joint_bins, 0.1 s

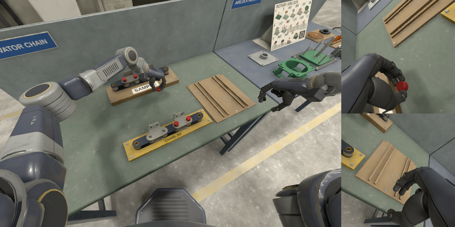R joints 87 73 -66 104 88 -81 -14, 433 -370 1043, 0 0 -100, 90 43 0, 37, tips 15 21 124, 23 72 125, 6 73 125, -10 40 66, -22 39 59. L joints 21 79 -86 50 103 -56 -42, 643 66 922, 0 0 -100, -46 89 0, 14, tips 15 -32 124, 24 -62 125, 6 -60 125, -10 -42 57, -22 -41 52. Torso joints 585. Base. Head 0 54. Camera 107 -1 1436, 58 0 -81, 0 -100 0

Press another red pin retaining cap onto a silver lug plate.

128 128 128 128 128 128 128 96 128 128 128 128 128 128 128 128 128 128 128 128 128 128 128 135 131 129 144 126 125 134 1 128 127 128 128 129 127 128 129 128 128 127 127 128 128 128 128 128 128 128 128 128
